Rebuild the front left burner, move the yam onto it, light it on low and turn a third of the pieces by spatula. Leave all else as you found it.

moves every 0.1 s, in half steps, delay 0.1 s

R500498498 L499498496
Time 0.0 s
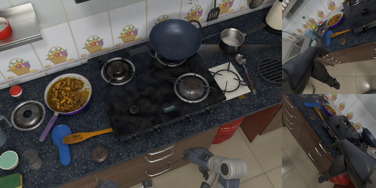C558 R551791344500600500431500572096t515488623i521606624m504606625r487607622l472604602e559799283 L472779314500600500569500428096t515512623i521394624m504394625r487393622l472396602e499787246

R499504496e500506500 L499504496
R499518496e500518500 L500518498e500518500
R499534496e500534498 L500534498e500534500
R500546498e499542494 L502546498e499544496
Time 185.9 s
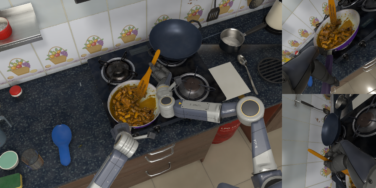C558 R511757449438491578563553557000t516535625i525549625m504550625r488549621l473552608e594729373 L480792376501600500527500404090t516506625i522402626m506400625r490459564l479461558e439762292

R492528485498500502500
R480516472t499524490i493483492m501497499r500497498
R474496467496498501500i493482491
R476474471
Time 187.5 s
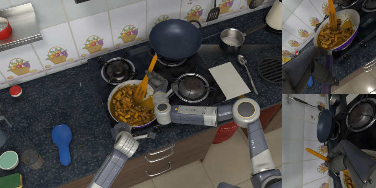C558 R506761442438493578561558554000t514536624i517551625m504551626r488551622l473553609e591732373 L480792376500600500527500404089t516505625i523401626m506400625r490459564l479461558e439762292

R509492505496500502500e502496500 Lt499501500m500499500
R518518518t503525490i500488495 Lr500500501
R516536514 Ll501500501
R506542501 Li501499500
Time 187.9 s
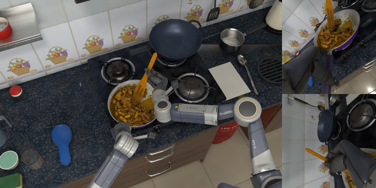C558 R506759443438493578560560553000t515535624i520549625m504550625r488550621l473553608e592730373 L480792376500600500527500404091t516506625i523400626m506400625r490459563l478461557e439762292

R494530487498500502500 Lt499500500
R485514476
R480488472t501522491i500484493 Lt499499500i501500500
R485466476498500500500 Lt499496501i501501500m500501500r500500499l500500499
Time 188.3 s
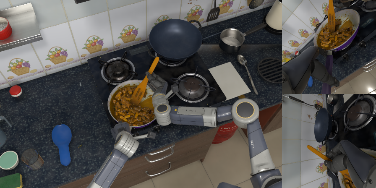C558 R505766441438493578560561552000t517537624i520552626m504551626r488549621l473553608e590734374 L481792376500600500527500404092t516507625i522400626m506401625r490459564l479461558e439762292

R491460481i497484492 Lt499495501i501502500r500500498l500499498
R499464492496500502500t500524490i492483492 Lt499497501i501501500r500500497
R507470505495500505500 Lt499499500
R516470514495500505500t501525490i495485493 Lt499500500i501499500m500499500
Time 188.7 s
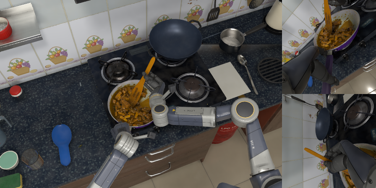C558 R503759438438495578559562551000t516535624i524550625m504551626r488550622l473553608e589731373 L480792376500600500527500404088t516504625i522401626m506401625r490459562l479460556e439762292

R516462512504500498500i498486494 Lt499500500r499500501
R511452509515500490500 Lt499501500l500501501
R509452507522500485500t502525490i495484492 Lr500500502
R509458509526500483500e491476493 Lt499498500
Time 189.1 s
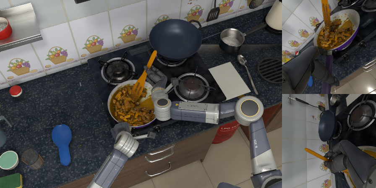C558 R505751440438494578561559553000t516535624i527549625m504551626r488550622l473553608e592727373 L481792376500600500527500404090t516506625i522401626m506401626r490459562l479460556e439762292

R511470511524500483500e493482495 Lt499497501m500501500r500499500
R511480511522500485500t505525490i499487494 Li501501500r500500499l500499499
R509490507513500490500i500488495 Li501500500
Lt499500500m500499500
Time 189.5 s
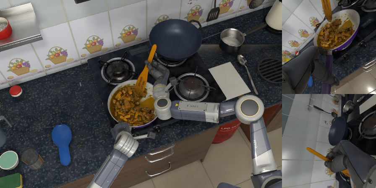C558 R506744443437488576567541562000t514535624i520551625m504551626r488549621l473553608e591723372 L480792376500600500527500404089t516505625i522401626m506401625r490459563l479461557e439762292

Ri497485493 Li501499500l501500500
Lt499500500r500500501l501501501
hold
Lt499498500
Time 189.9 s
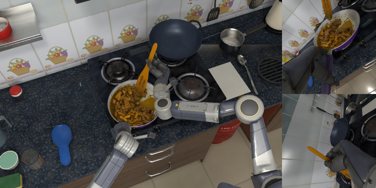C558 R507743443436487576568539563000t515536624i521552626m504551626r488549621l473553608e591723371 L480792376500600500527500404090t516506625i522400626m506400626r490459563l479460557e439762292

Lt499496501i501501500m500501500r500500499
L504500499r500500498l500499499
Lt499499500
Lt499500500i501499500m500499500
hold
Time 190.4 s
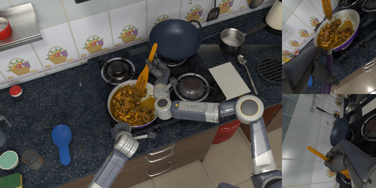C558 R507743443436487576568539563000t515536624i522552626m504551626r488549621l473553608e591723371 L481792376500600500527500404087t516504625i522402626m506401625r490459561l479460556e439762292

Lt499502500r500500501l500500501
R508504503
R519518510 Lt499498500m501500500
R530532516498500502500 Lt499496501i501501500l500500499
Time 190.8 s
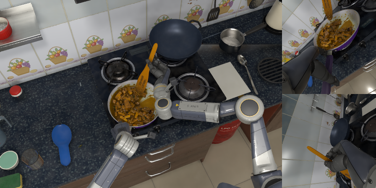C558 R507744444436487576568539563000t515536624i522552626m504551626r488549621l473553608e591723372 L481792376500600500527500404090t516506625i522401626m506401626r490459562l478460557e439762292

R537544521497500504500 Lm500501500r500499499
R537550519496500502500 Lt498499500i501500500
R532550516496500502500 Lt498500500m500499500
R524546511496500502500t505524490r500498499 L502498500t498501500i502499500
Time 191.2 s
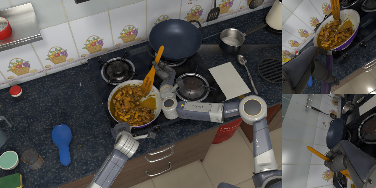C558 R514754448437488576567541562000t515536624i522552626m504551626r488549621l473553608e596727373 L481792376500600500527500404087t516503626i522401626m506402626r490459562l478460556e439762292

R513540506 Lr500501501l501500501
R504530499498500502500 Lt499501500
R497520492
R493510489498500500500
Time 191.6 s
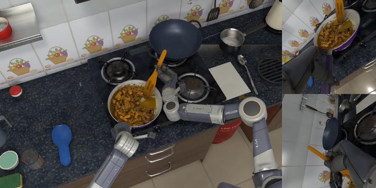C558 R516763450437488577566544561000t516536624i522552626m504551626r488549621l473553608e598732374 L481792377500600500527500404089t516505625i522401626m506401626r490459562l479460556e439762292

R492502485498500500500
R489500481
R489500481498500502500
R490500483
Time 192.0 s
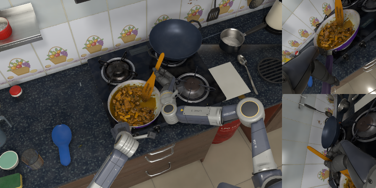C558 R514764446437489577566544561000t516536624i522552626m504551626r488549621l473553608e596733374 L481792376500600500527500404089t517505625i522401626m506401626r490459562l479460557e439762292

R492500483
R492500483498500502500
R492500483
R492500483
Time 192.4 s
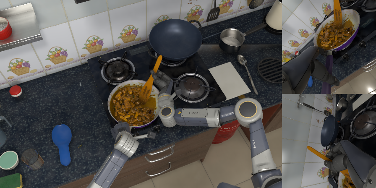C558 R511764443437489577565546560000t516536624i522552626m504551626r488549621l473553608e594733374 L480792376500600500527500404089t517505625i522401626m506401626r490459562l479460557e439762292

R492500487
R495500491
R499502494498500500500
hold
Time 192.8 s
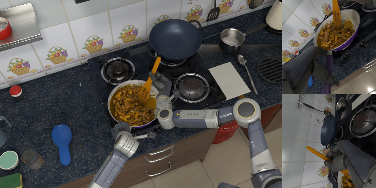C558 R510764441437489577566546560000t517536624i522552626m504551626r488549621l473553608e593734374 L481792376500600500527500404089t517505625i522401626m506401626r490459562l479460557e439762292

hold
hold
hold
R497502492
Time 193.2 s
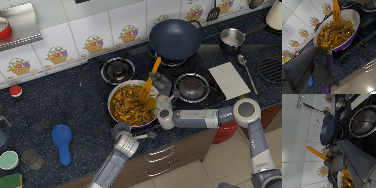C558 R510764441437489577566546560000t517537624i522552626m504551626r488549621l473553608e593734374 L481792376500600500527500404089t517505625i522401626m506401626r490459562l479460557e439762292

R493502489
R490502485t502523490i498483492m500495497
R492502483
R492504483i499484493
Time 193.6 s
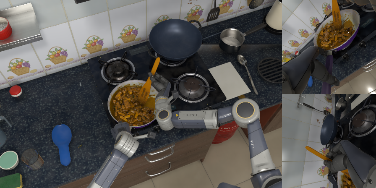C558 R509764440438489577566546560000t519537624i519551626m504551626r488550621l473553608e592734374 L481792376500600500527500404089t517505625i522401626m506401626r490459562l479460557e439762292

R492504485t499523491i501487495m501494497r501496498 Lr500500501
R492506487
R495506491t497522491i503488495
Ri501485494
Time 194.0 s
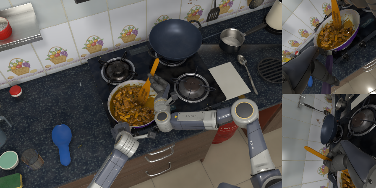C558 R508763438438489577566546560000t520537624i520552626m504551626r488551622l473553609e591734374 L481792376500600500527500404089t517505625i522401626m506401626r491460563l479460557e439762292

hold
Rt496522491i497484493l501500500
Rt497522490i494482491
hold
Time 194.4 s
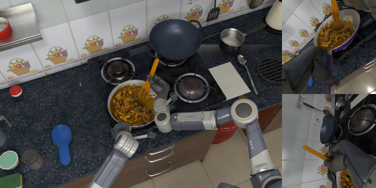C558 R507764438437489577566546560000t517537624i525550625m504551626r488551622l473553609e590734374 L480792376500600500527500404089t517505625i523401626m506401626r491459563l479460557e439762292

Ri496485493l499500500
Rt500528487i499486493m500493496
Rt502536481i500482491m501491495r500494497
Rt503537480m501490494
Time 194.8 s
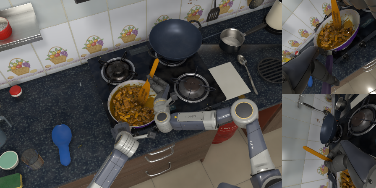C558 R507764438437489577566546560000t516536624i517551625m504551626r488551622l472553609e591734374 L481792376500600500527500404089t517505625i523401626m506401626r491459563l479460557e439762292

Rt502537480i501479490m501489494r501493496l500499500
R499500496i499477489r501492496
R497496492i498476488
R494494487
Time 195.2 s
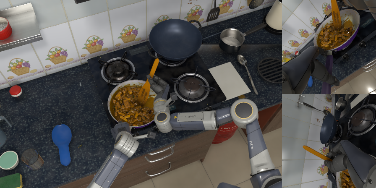C558 R507764438437490577566546560000t517537624i520551626m505551626r487551621l472553609e590734374 L481792376500600500527500404089t517505625i522401626m506401626r491459563l479460557e439762292

R492492483e492492497
R489490481e487488496
R489490481t501538480i498478489r502491495l502498499e492494497
R490490483
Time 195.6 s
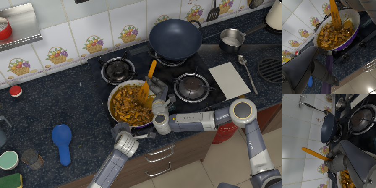C558 R505762435437489577566546560000t516536624i520550625m505551626r487552622l472554609e589732373 L480792376500600500527500404089t517506625i522401626m506401626r491459563l479460557e439762292

R490490483
R490488483
R490488483m500490495l500498500 Ll500501501
R496490486r502493497
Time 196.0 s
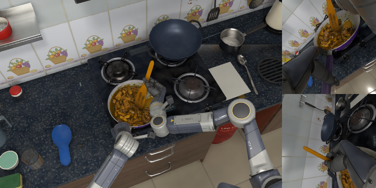C558 R503761431437490577566546560000t516536624i521550626m505550625r487550621l474552608e587731373 L480792376500600500527500404089t517506625i523401626m506401626r491460563l479460557e439762292

R499494490
R501496496
hold
hold
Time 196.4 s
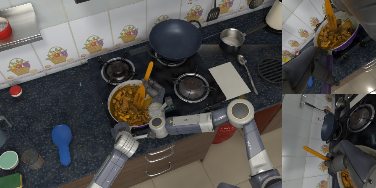C558 R502760430437490577565546560000t516536624i521550626m503550626r488550621l473552609e586731372 L480792376500600500527500404089t517506625i523401626m506401626r491460563l479461558e439762292

hold
hold
R513500506503496506500 L504498499503502492500
R522504511506494511500 L504498499504502483500
